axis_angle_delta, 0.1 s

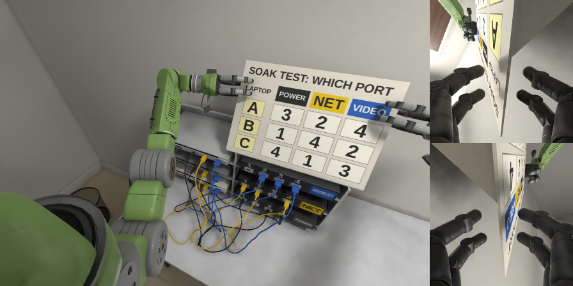R 684 -196 1262, 27 96 -3, -82 25 51, 47, tips 18 -33 146, 18 30 146, -18 29 146, -18 -29 146. L 674 182 1262, 32 -95 -4, 81 29 -51, 49, tips 18 35 146, 18 -30 146, -18 -31 146, -18 30 146. Base. Head 25 41. Camera 112 35 1530, 68 32 -66, 42 -91 0

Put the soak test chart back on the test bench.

right position: 0.0 -0.1 0.0; gripper: 5.0; thumb: 0.0 0.0 0.0; index: 0.0 0.3 0.1; middle: 0.0 0.4 0.1; ring: 0.0 -0.4 0.1
left position: 0.0 0.0 0.0; gripper: 5.0; thumb: 0.0 -0.3 0.0; index: 0.0 -0.2 0.0; middle: 0.0 -0.2 0.0; ring: 0.0 0.2 0.0
base: 0.0 0.0 0.0
head: -0.1 0.0
